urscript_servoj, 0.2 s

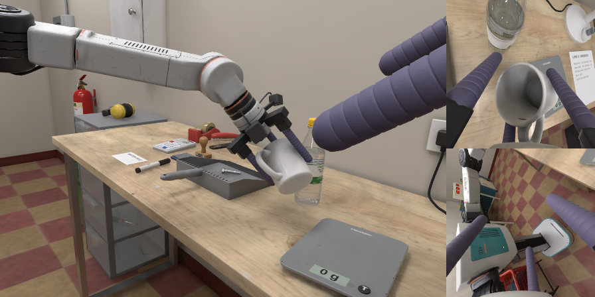R joints 142 78 61 119 130 84 -66, 439 -174 371, -7 82 -57, 98 -6 -21, 116. L joints 100 39 71 78 87 45 39, 839 157 129, 54 -37 -76, 8 -87 49, 90. Torso joints 755. Camera 278 -269 358, 63 72 -28, 76 -65 3
servoj([2.4811, 1.3568, 1.0606, 2.0822, 2.2708, 1.4594, -1.1459]) # right
rq_move(0) # right
servoj([1.7535, 0.6793, 1.2421, 1.3529, 1.5183, 0.7903, 0.6782]) # left
rq_move(57) # left
set_torso([0.755])

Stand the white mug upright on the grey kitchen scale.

servoj([2.4815, 1.3579, 1.0606, 2.0830, 2.2705, 1.4593, -1.1456]) # right
servoj([1.8089, 0.6105, 1.1734, 1.3949, 1.3968, 0.8046, 0.7366]) # left
rq_move(106) # left
